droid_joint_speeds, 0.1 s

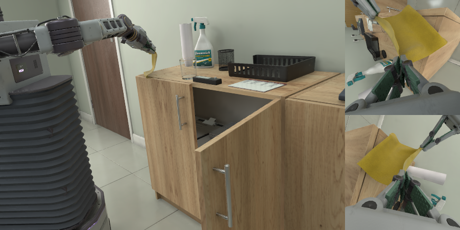R joints 94 -4 -90 79 -110 38 -50, 553 369 940, 35 75 -56, 40 43 81, 2. L joints 126 108 -112 108 107 -61 71, 527 546 935, 67 -37 -65, -65 13 -75, 2. Torso joints 170. Camera 850 -1162 1091, -13 94 -31, 99 11 -11

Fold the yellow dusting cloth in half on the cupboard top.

[-0.17, -0.01, -0.15, -0.11, -0.36, -0.28, 0.04, 1.00, -0.08, 0.07, -0.32, 0.05, 0.04, 0.71, -0.43, 0.96, 0.000]
